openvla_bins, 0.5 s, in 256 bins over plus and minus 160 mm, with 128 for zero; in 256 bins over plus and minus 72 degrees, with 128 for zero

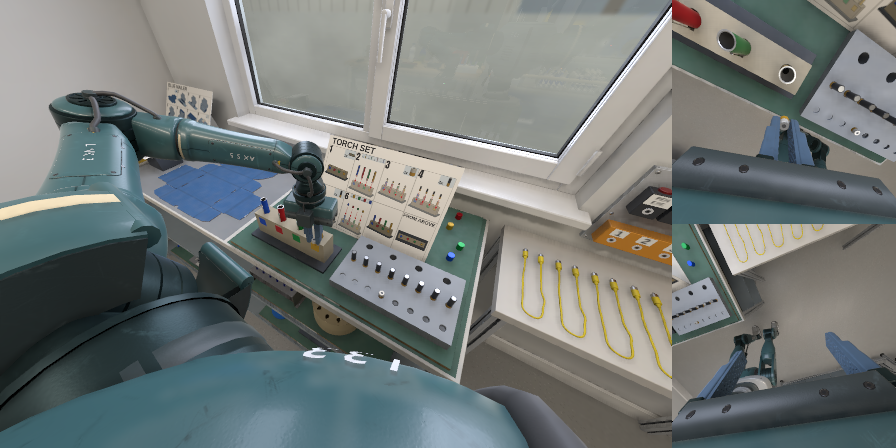R 481 67 50, 0 72 70, 79 43 -44, 110. L -55 35 565, 0 73 69, 96 20 -21, 13. Base. Head 38 44. Camera 583, 0 -72 -70

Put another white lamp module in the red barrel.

128 128 128 128 128 128 255 73 66 155 128 128 128 20 128 128 128 128 128
